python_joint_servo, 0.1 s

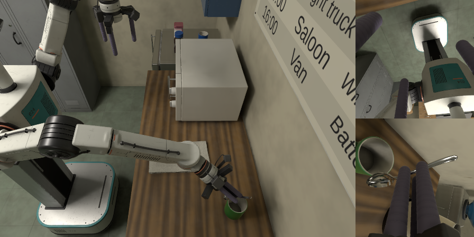R joints 122 10 12 60 87 34 141, 944 -363 1050, 74 -38 -56, 64 14 76, 12. L joints 154 23 63 74 20 -142 102, 502 112 1386, 0 0 -100, 0 -100 0, 116. Torso joints 705. Camera 725 -676 1842, 1 66 -75, 100 -1 0
right.servo_j([2.137, 0.172, 0.206, 1.051, 1.518, 0.591, 2.455])
right.gripper.move(0.012)
left.servo_j([2.692, 0.402, 1.105, 1.294, 0.342, -2.476, 1.782])
left.gripper.move(0.116)
torso.move(0.705)

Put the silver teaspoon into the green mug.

right.servo_j([2.060, 0.164, 0.204, 0.943, 1.458, 0.500, 2.434])
right.gripper.move(0.007)
left.servo_j([2.694, 0.402, 1.105, 1.295, 0.344, -2.477, 1.782])
